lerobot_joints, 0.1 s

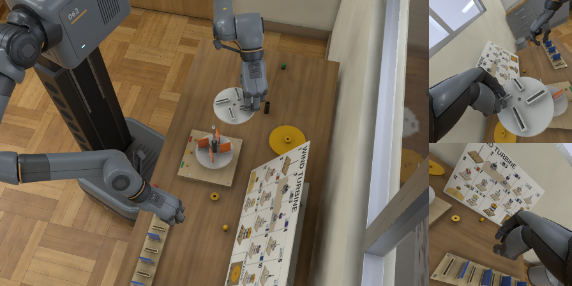R joints 14 73 -43 119 31 -45 51, 535 -274 157, 3 0 -100, 98 18 3, 11, tips 17 33 124, 25 61 124, 6 61 125, -13 40 66. L joints 33 48 -35 117 56 -67 12, 562 91 270, 0 -7 -100, -71 70 -5, 4, tips 16 -37 123, 25 -59 125, 6 -58 124, -13 -42 57. Torso joints 757. Base. Camera 904 -566 1337, -29 40 -87, 84 55 -2
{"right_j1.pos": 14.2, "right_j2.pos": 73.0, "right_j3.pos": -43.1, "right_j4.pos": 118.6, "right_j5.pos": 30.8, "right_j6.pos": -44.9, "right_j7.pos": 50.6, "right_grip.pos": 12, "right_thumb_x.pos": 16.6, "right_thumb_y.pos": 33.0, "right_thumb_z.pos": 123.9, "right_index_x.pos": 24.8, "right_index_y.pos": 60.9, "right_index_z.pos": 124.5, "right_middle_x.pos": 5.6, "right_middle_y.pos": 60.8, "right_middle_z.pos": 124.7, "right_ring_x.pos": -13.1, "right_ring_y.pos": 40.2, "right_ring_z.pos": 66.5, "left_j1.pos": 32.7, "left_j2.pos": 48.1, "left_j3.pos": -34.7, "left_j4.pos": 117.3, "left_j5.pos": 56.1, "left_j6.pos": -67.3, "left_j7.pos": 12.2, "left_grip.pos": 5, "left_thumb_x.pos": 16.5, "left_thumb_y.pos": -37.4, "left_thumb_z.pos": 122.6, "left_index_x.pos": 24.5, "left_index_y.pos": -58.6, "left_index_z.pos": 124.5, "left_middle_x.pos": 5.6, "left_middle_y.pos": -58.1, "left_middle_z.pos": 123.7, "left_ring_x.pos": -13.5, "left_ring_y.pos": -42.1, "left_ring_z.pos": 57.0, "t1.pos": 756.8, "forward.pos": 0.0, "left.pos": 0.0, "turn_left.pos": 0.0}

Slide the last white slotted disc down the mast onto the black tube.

{"right_j1.pos": 14.1, "right_j2.pos": 73.0, "right_j3.pos": -43.1, "right_j4.pos": 118.6, "right_j5.pos": 30.8, "right_j6.pos": -44.9, "right_j7.pos": 50.6, "right_grip.pos": 12, "right_thumb_x.pos": 16.7, "right_thumb_y.pos": 33.0, "right_thumb_z.pos": 123.9, "right_index_x.pos": 24.7, "right_index_y.pos": 61.5, "right_index_z.pos": 124.4, "right_middle_x.pos": 5.6, "right_middle_y.pos": 60.7, "right_middle_z.pos": 124.7, "right_ring_x.pos": -13.2, "right_ring_y.pos": 40.0, "right_ring_z.pos": 66.2, "left_j1.pos": 39.2, "left_j2.pos": 43.3, "left_j3.pos": -38.2, "left_j4.pos": 112.8, "left_j5.pos": 65.8, "left_j6.pos": -67.9, "left_j7.pos": -0.9, "left_grip.pos": 0, "left_thumb_x.pos": 20.8, "left_thumb_y.pos": -66.7, "left_thumb_z.pos": 108.2, "left_index_x.pos": 23.6, "left_index_y.pos": -40.7, "left_index_z.pos": 116.6, "left_middle_x.pos": 5.6, "left_middle_y.pos": -43.4, "left_middle_z.pos": 116.4, "left_ring_x.pos": -13.2, "left_ring_y.pos": -41.3, "left_ring_z.pos": 57.4, "t1.pos": 756.8, "forward.pos": 0.0, "left.pos": 0.0, "turn_left.pos": 0.0}
